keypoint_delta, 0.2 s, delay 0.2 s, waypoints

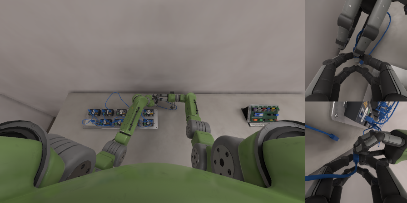R 46 732 454, -93 30 22, -37 -81 -45, 6, tips 19 -11 146, 18 11 146, -18 5 147, -18 -4 147. L 13 750 433, 39 79 47, 32 36 -88, 8, tips 19 12 145, 18 -12 146, -18 -5 145, -18 4 145. Base. Head 0 60. Camera 838, 0 87 49, 100 0 0

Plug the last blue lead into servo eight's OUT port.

R501498501497497496502507501t500530481i500459470m500458466r500542465 L500500500496498507501503493t499500500i500501500m500501500r500499500 B500500500 E499500
